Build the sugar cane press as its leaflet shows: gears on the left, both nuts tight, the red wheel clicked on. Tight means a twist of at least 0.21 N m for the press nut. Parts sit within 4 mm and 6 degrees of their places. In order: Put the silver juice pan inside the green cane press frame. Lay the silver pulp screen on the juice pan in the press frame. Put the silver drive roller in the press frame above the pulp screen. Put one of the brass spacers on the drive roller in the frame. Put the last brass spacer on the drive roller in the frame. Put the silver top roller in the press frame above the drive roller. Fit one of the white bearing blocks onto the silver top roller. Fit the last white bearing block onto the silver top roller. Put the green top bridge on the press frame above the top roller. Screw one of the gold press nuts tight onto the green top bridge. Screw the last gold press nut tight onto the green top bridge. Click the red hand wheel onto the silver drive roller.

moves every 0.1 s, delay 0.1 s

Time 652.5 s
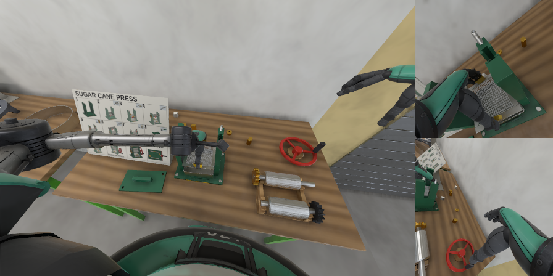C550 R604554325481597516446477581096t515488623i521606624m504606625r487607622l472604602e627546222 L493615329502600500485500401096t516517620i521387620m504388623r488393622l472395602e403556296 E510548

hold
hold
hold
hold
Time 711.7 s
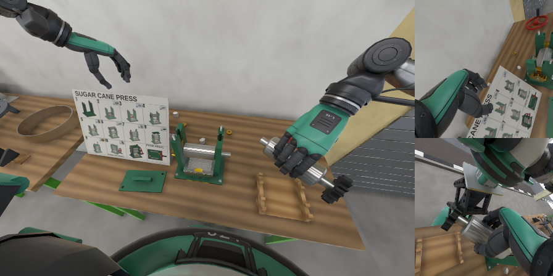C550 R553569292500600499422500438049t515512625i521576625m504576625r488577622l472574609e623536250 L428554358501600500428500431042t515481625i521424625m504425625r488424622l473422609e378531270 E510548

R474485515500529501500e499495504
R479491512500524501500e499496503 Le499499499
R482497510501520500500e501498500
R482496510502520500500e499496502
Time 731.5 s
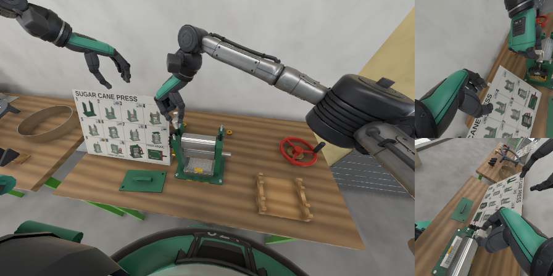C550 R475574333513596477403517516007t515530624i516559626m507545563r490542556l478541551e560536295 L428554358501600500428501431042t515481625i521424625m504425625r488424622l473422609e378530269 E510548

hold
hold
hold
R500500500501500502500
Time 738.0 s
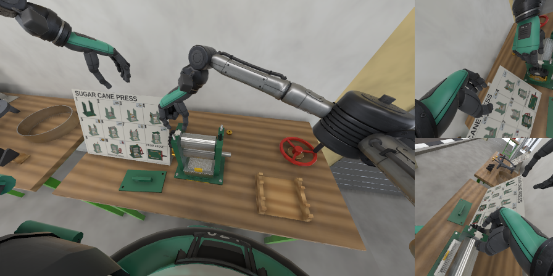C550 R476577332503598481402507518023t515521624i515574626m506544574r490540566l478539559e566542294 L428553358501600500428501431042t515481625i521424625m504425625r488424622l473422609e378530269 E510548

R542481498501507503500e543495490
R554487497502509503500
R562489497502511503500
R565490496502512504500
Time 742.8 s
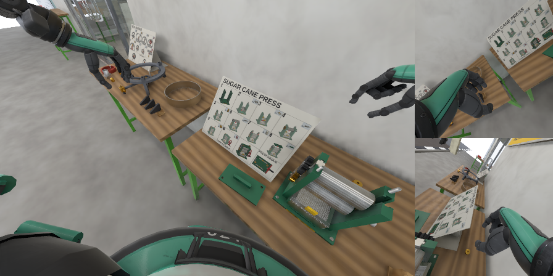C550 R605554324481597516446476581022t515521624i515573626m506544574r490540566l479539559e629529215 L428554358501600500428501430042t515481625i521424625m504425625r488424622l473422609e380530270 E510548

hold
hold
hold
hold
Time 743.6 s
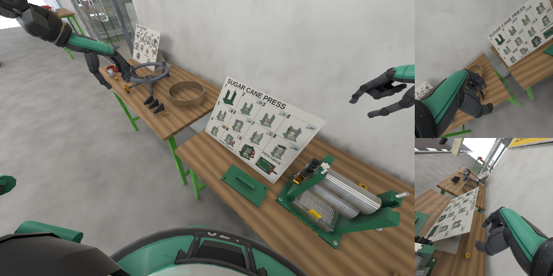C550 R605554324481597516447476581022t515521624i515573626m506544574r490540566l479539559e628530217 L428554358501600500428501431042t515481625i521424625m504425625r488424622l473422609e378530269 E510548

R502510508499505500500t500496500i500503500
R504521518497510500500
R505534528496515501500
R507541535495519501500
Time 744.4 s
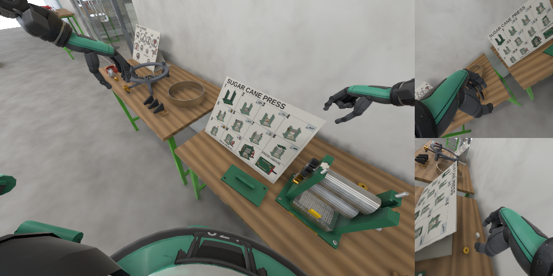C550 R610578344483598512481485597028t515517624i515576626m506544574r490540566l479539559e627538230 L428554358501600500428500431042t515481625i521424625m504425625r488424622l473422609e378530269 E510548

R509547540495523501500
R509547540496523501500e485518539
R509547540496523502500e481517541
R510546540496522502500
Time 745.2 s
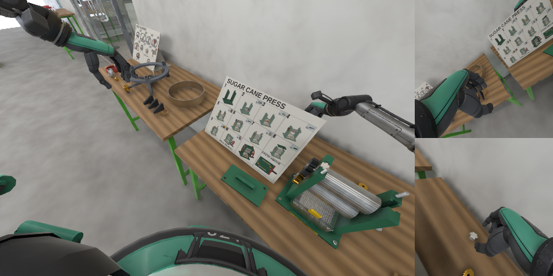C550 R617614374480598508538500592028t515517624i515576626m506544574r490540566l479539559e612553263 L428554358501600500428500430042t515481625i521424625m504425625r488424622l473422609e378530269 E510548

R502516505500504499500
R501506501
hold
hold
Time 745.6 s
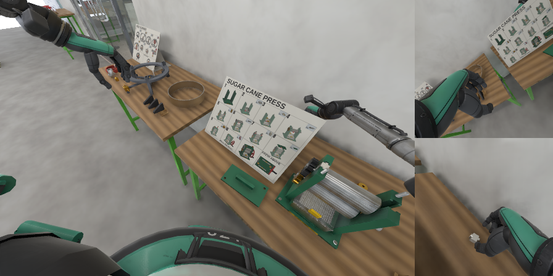C550 R618620377481598509543500590028t515517624i515576626m506544574r490540566l479539559e606556268 L428554358501600500428501431042t515481625i521424625m504425625r488424622l473422609e378530269 E510548

hold
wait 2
R500499501
hold
hold
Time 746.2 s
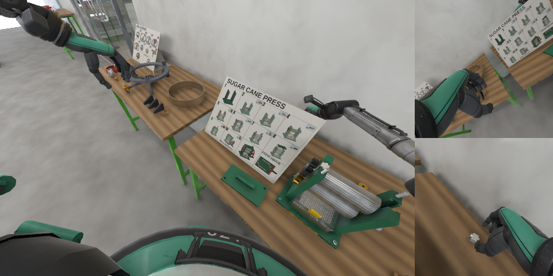C550 R618620377481598509543500590028t515517624i515576626m506544574r490540566l479539559e606556268 L428554358501600500428500431042t515481625i521424625m504425625r488424622l473422609e378530269 E510548

hold
R498509500500503500500
R497519500500507500500
R497526500500506500500
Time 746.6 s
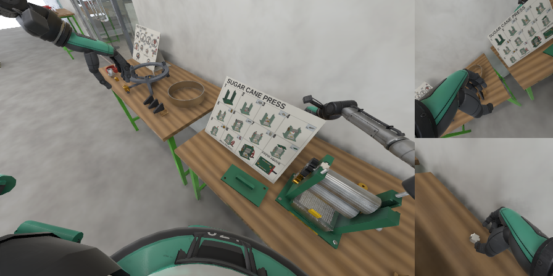C550 R617623377481598509545500589028t515517624i515576626m506544574r490540566l479539559e606556268 L428554358501600500428501431042t515481625i521424625m504425625r488424622l473422609e378530270 E510548

R499524500
R500520500
R501514500
R500506500
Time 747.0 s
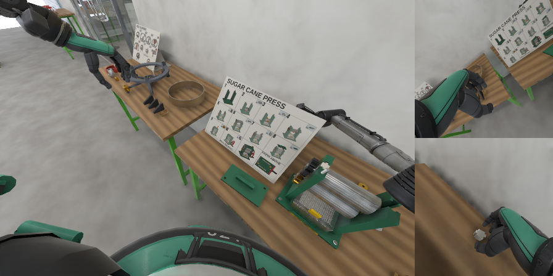C550 R617632377481598510549500587028t515517624i515576626m506544574r490540566l479539559e602560270 L428554358501600500428500431042t515481625i521424625m504425625r488424622l473422609e378530269 E510548

R500502499
hold
hold
Rt500506500i500494500
hold
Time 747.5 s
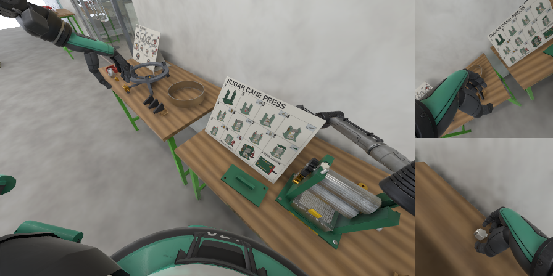C550 R617633377482598510549500587028t515517624i515576626m506544574r490540566l479539559e601561271 L428554358501600500428501431042t515481625i521424625m504425625r488424622l473422609e378530269 E510548

Ri500494500
Rt500505500i500494500
Rt500504500i500494500
Rt500504500i500494500
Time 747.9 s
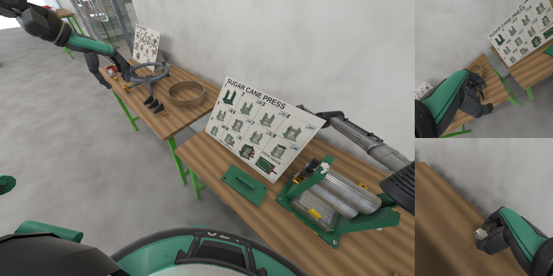C550 R617633377482598510549500587017t515524624i515569626m506544574r490540566l479539559e601561271 L428554358501600500428500431042t515481625i521424625m504425625r488424622l473422609e378530269 E510548

Rt500504500i500494500
Rt500504500i500493500
Rt500505500i501493500
Rt500505500i501493500
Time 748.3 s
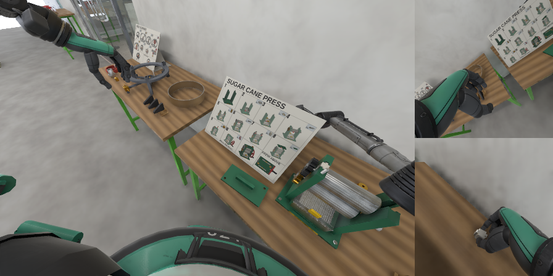C550 R617633377482598510549500587009t515529625i515561626m506544574r490540566l479539559e601561271 L428554358501600500428500431042t515481625i521424625m504425625r488424622l473422609e378530269 E510548

Rt500502499i501496498
Rt500507498i501492497m500500499r500501499l500500499
Rt501512496i502488495m500500497r500500497l500500497
Rt501514496i502488496
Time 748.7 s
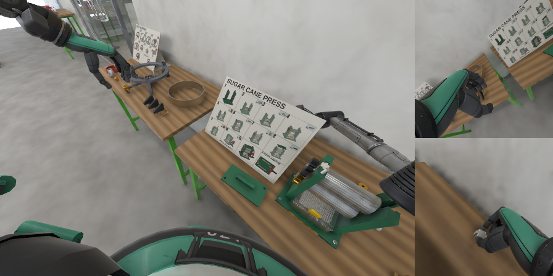C550 R617633377482598510549500587008t515529624i516559625m506544574r490540566l479539559e601561271 L428554358501600500428500431042t515481625i521424625m504425625r488424622l473422609e378530269 E510548

Rt502514496i502487496m500500497r500500497
Rm500500497r500500497l501501498
R500497500m500500497r500500497l501501498
R500493500m500500497r500500497l501501498
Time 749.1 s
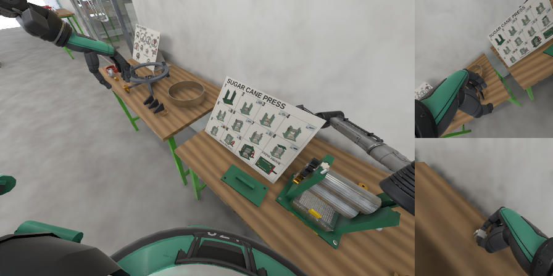C550 R617633377482598510549500587007t515530624i516559626m506544570r490540562l479540556e601561271 L428554358501600500428500431042t515481625i521424625m504425625r488424622l473422609e378530269 E510548

R500484500i502487495m500500497r500500497l500500498
R498474499e515487492
R493462497500497500500m500500497r500501497l500500498
R487451494500493500500
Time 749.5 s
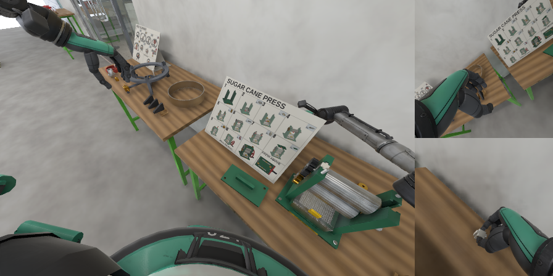C550 R617625377482598510549500587007t515530624i516559626m506544567r491540559l479540553e604558269 L428554358501600500428500431042t515481625i521424625m504425625r488424622l473422609e378530269 E510548

R482444491500490500500m500500497l500501498
R480442490500489501500
R479442489500488501500m500501498r499501499
R479443490499488501500
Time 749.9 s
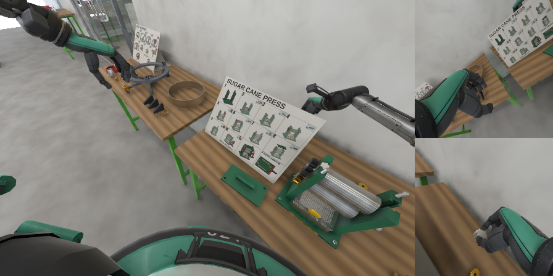C550 R609604373481598508537499593007t515530624i516559626m506544564r491541557l478541551e613551262 L428554358501600500428501431042t515481625i521424625m504425625r488424622l473422609e378530270 E510548

R479442490499488501500e510478493
R478442490499488501500r500502499
R478442489500488500500
R477442489500488500500
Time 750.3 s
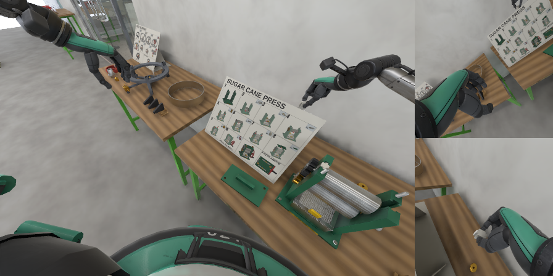C550 R601581369480598505521500598007t515530624i516559626m506545563r490542556l478541551e617543259 L428554358501600500428500431042t515481625i521424625m504425625r488424622l473422609e378530269 E510548

R475446488499486501500
R469453486499483501500
R464465483499481501500
R461477481499480501500
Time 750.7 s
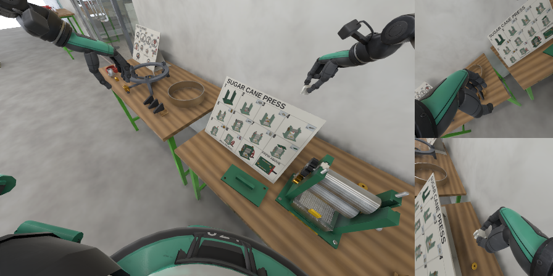C550 R590561363480598501501499600007t515530624i516559626m506545563r490543556l478541551e618538259 L428554358501600500428500431042t515481625i521424625m504425625r488424622l473422609e378530269 E510548

R464488482500481500500
R470495485500483500500
R470498485499483501500
R461499481499479501500e497500505
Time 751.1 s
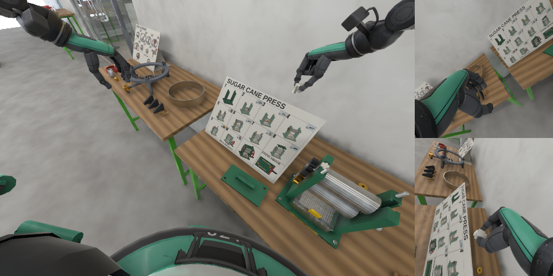C550 R576556356480598496476500597007t515530624i516559626m506545563r490543556l478541551e618537259 L428554358501600500428500431042t515481625i521424625m504425625r488424622l473422609e378530270 E510548

R452500476499475501500e496501506
R447500473500472501500e494503509
R444499472500471501500
R444499472500470500500
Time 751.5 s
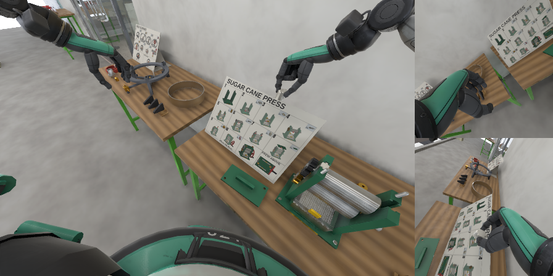C550 R557556346483598489444500583007t515530624i516559626m506545563r490543556l478541551e616538262 L428554358501600500428500431042t515481625i521424625m504425625r488424622l473422609e378530269 E510548

R444499472499471500500
R444500472499471500500
R444500472499471501500t503513497
R444499472500471501500e475502525
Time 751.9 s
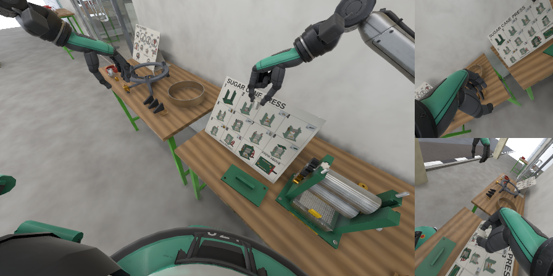C550 R535556335490598483416500554007t515530624i516559626m506545563r490543556l478541551e610540270 L428553358501600500428500431042t515481625i521424625m504425625r488424622l473422609e378530269 E510548

R450499474500474501500e475499523
R459499479500478500500
R473500486499485500500
R487500493
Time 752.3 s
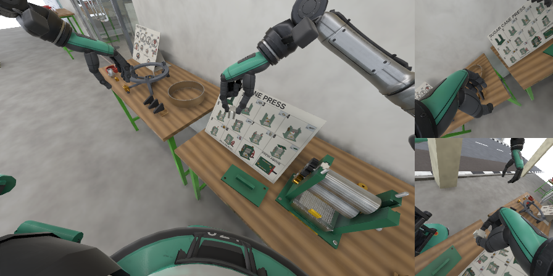C550 R516556326496598480402500522007t517530625i516558625m506545563r490543556l478541551e600540279 L428554358501600500428501431042t515481625i521424625m504425625r488424622l473422609e378530269 E510548

hold
hold
hold
B500500499
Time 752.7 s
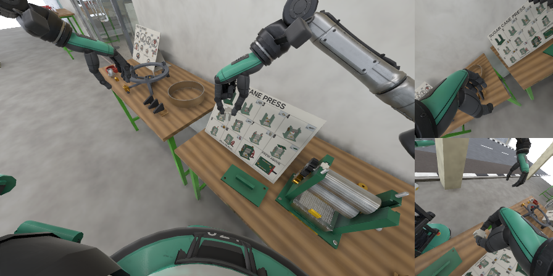C550 R515557324496598479402500519007t517530625i516558625m506545563r490543556l478541551e598541281 L428554358501600500428500431042t515481625i521424625m504425625r488424622l473422609e378530269 E510548

B499497491
Rt500514496 B498492477
B496486460
B495482445
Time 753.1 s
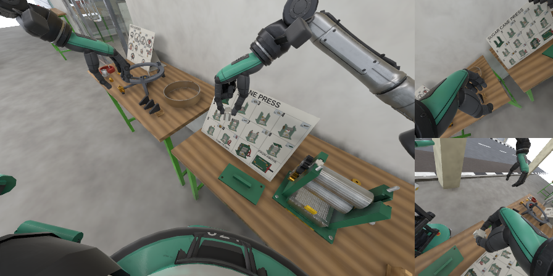C550 R515556324497598479402501519007t517530625i516558625m506545563r490543556l478541551e598541282 L428554358501600500428501430042t515481625i521424625m504425625r488424622l473422609e378530268 E510548

B494478433
B493476427
B492475427
B493477431
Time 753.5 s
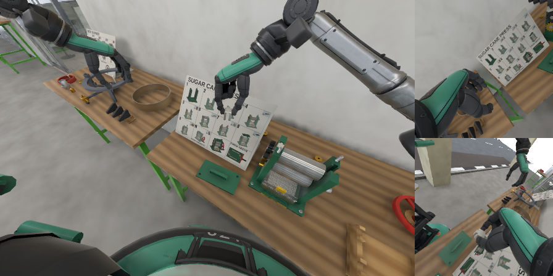C550 R515557324496598479402500519007t516530624i516558625m506545563r490543556l478541551e595541283 L428554358501600500428500431042t515481625i521424625m504425625r488424622l473422609e375530266 E510548

B494480440
B496484452
B497489469
B499494484
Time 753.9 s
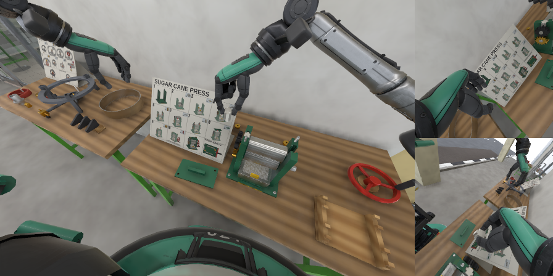C550 R515556325496598479402500519007t516530624i516558625m506545563r490543556l478541551e596541282 L428553358500600500428500431042t515481625i521424625m504425625r488424622l473422609e376530269 E510548

B501489487
B505475475
B507460460
B508450449
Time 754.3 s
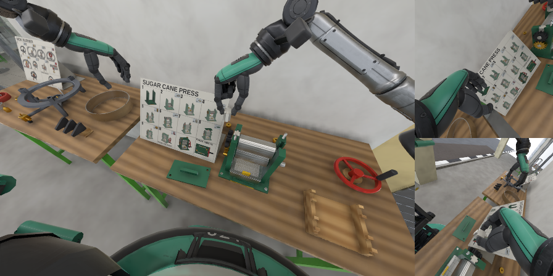C550 R515556324498598479402501519007t516530624i516559625m506545563r490543556l478541551e599541282 L428554358502600500428502430042t515481625i521424625m504425625r488424622l473422609e379530268 E510548

B508446446
B507449449
B505461460
B503477476
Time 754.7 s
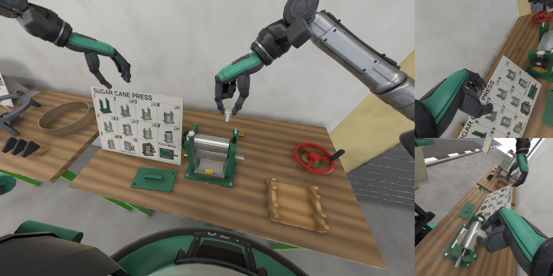C550 R514557324495598479402499519007t516530624i516558625m506545563r490543556l478541551e592541282 L427553358500600500428500431042t515481625i521424625m504425625r488424622l473422609e373530267 E510548

hold
hold
hold
hold
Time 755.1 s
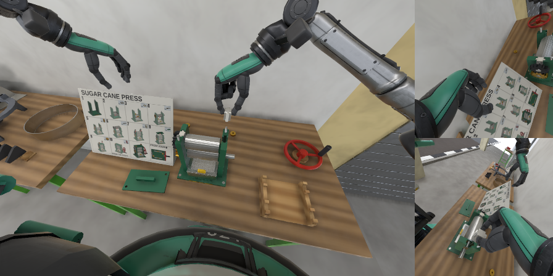C550 R515556324496598479402500519007t516530624i516559625m506545563r490543556l478541551e599541281 L428554358501600500428501430042t515481625i521424625m504425625r488424622l473422609e379530270 E510548

hold
Rt502514496i501488496
hold
hold
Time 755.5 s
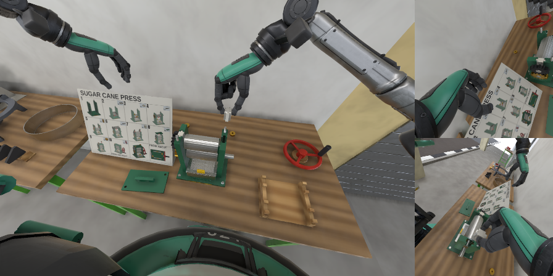C550 R515557325496598479402500519007t516530624i516559626m506545563r490543556l478541551e597541281 L428553358500600500428500431042t515481625i521424625m504425625r488424622l473422609e377530270 E510548

hold
hold
R502510499
R502519498
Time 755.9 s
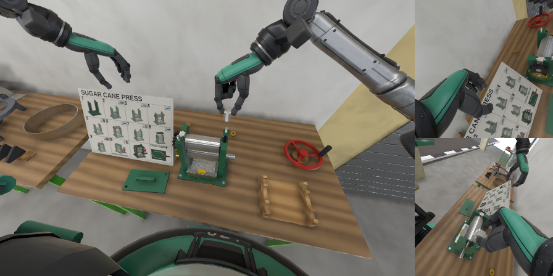C550 R515557325496598479402500519007t516530624i516559626m506545563r490543556l478541551e598541281 L428554358501600500428501431042t515481625i521424625m504425625r488424622l473422609e378530269 E510548

R502523498
R501521498
R500523499
R500527499
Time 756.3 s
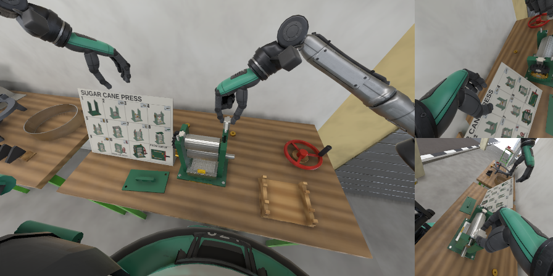C550 R515566324496598479402500519007t516530624i516559626m506545563r490543556l478541551e599545279 L428554358501600500428501431042t515481625i521424625m504425625r488424622l473422609e378530269 E510548

R500528499
R501525499
R500515499
hold
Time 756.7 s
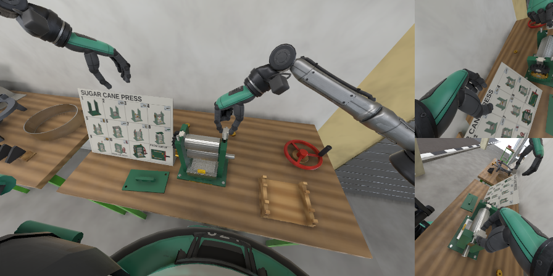C550 R515576324496598479402500519007t517530624i516559626m506545563r490543556l478541551e600550277 L428554358501600500428500431042t515481625i521424625m504425625r488424622l473422609e378530269 E510548

hold
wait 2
Rt500514496
R501499500
hold
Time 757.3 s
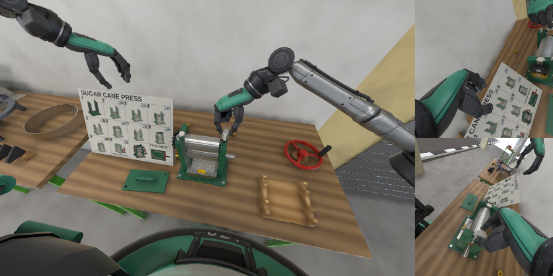C550 R515577324496598479402500519007t516530624i516559626m506545563r490543556l478541551e600550277 L428554358501600500428501431042t515481625i521424625m504425625r488424622l473422609e378530269 E510548

hold
hold
R500501500501499501500
R500502500501497502500
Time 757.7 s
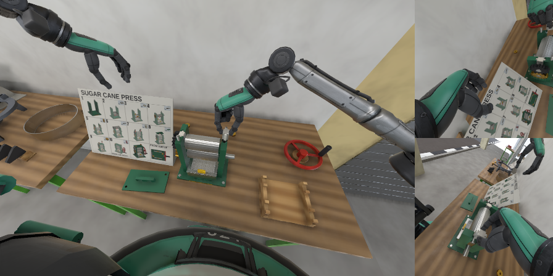C550 R515576324496598479402500519007t516530624i516559626m506545563r490543556l478541551e600550277 L428554358501600500428500431042t515481625i521424625m504425625r488424622l473422609e378530269 E510548

R500504500501496502500
R500505500
R500506500
R500506500
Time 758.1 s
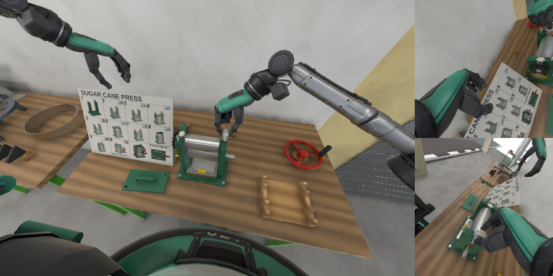C550 R515578324495598480401498515007t516530624i516559626m506545563r490543556l478541551e600551276 L428554358501600500428500431042t515481625i521424625m504425625r488424622l473422609e378530269 E510548

R500506500
R500506499
R500505499
R500505500
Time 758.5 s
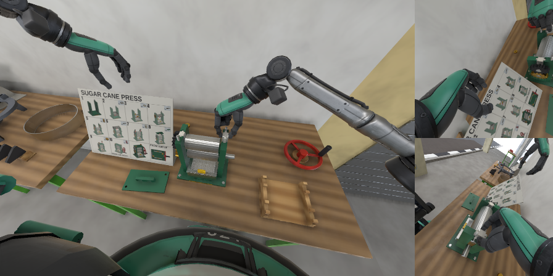C550 R515581324495598480401498515007t516530624i516559626m506545563r490543556l478541551e600553276 L428554358501600500428501431042t515481625i521424625m504425625r488424622l473422609e378530269 E510548

R500505500
R500506500e501499500
R500506499
R500506500
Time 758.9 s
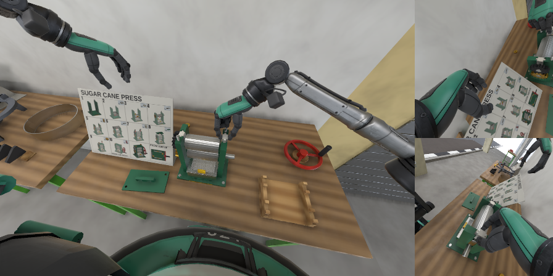C550 R515583324495598480401498515007t516530624i516559626m506545563r490543556l478541551e600553275 L428554358501600500428500431042t515481625i521424625m504425625r488424622l473422609e378530269 E510548

R500506500
R500506500
R500506499
R500504499
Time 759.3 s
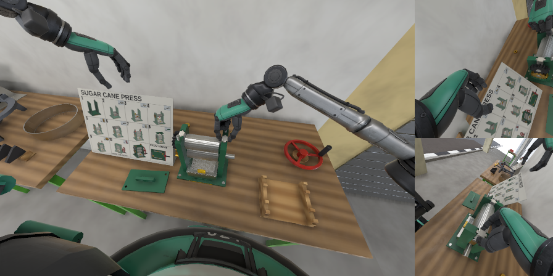C550 R515586324495598480401498515007t516530624i516559626m506545563r490543556l478541551e600554275 L428553358501600500428501431042t515481625i521424625m504425625r488424622l473422609e378530269 E510548

R500502500
hold
hold
R500500500
hold
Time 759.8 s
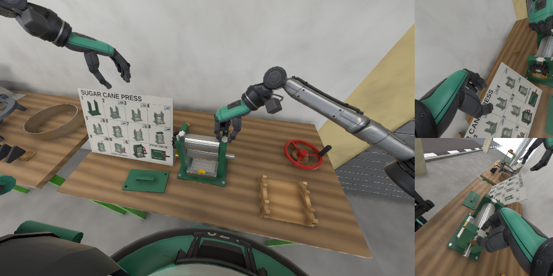C550 R515586324495598480401498515007t516530624i516559626m506545563r490543556l478541551e600554275 L428553358501600500428501431042t515481625i521424625m504425625r488424622l473422609e378530270 E510548

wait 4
Rt500507498i501493498
Rt500501500i500499500
Rt500499500i500501500
Rt500499500i500502500
Rt500498500i500503500
Rt500498500i499504500
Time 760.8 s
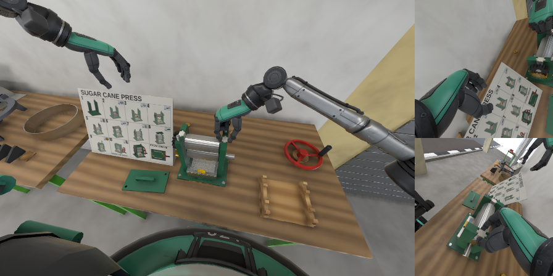C550 R515586324495598480401498515009t516528625i516559625m506545563r490543556l478541551e600554275 L428553358501600500428501431042t515481625i521424625m504425625r488424622l473422609e378530269 E510548

Rt500492500i499512500m500500502r500499502l500499502
Ri499517500m500498507r500498506l500498505
Rt500495500i499518500m500499505r500498504l500499504
Ri499518501m500499507r500497504l500499503
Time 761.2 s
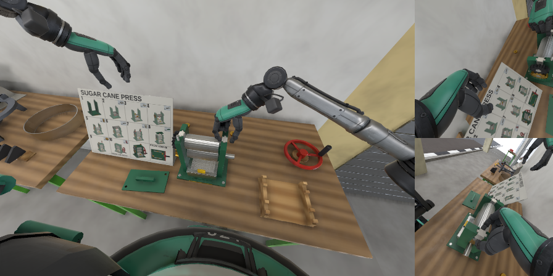C550 R515586324495598481401498515020t516521625i516568624m506544567r490541559l478540554e600554275 L428553358501600500428500431042t515481625i521424625m504425625r488424622l473422609e378530270 E510548

R499500500i499510500m500500506r500498504l500500502
Rt499501500
Ri499502500l501500502
Ri500495501r500500503
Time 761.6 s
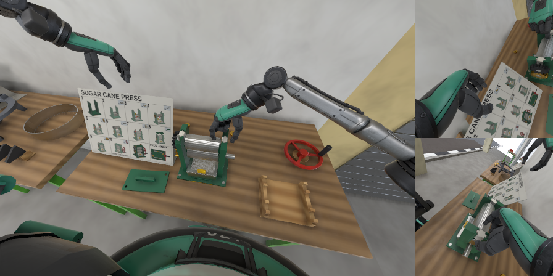C550 R515586324495598481401498515026t515521625i514581625m506543574r490539563l478540557e600554275 L428553358501600500428501431042t515481625i521424625m504425625r488424622l473422609e378530269 E510548

R501493499i501492501r500501503l501500502
R502480500r500501503l500500502
R506469500500502500500r500501502
R515466500501505501500i500498500
